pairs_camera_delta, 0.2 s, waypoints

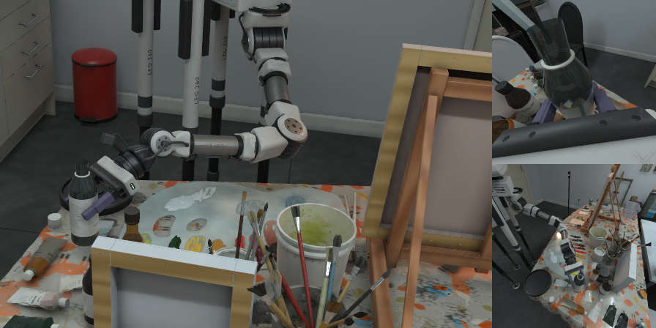R -355 91 1452, -70 62 -35, -67 -40 63, 59. Camera 1697, 8 -88 -48

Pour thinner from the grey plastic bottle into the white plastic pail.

position x=+29 y=-40 z=+1 rotation rx=+0.0 ry=+0.0 rz=+0.0 grip=-10
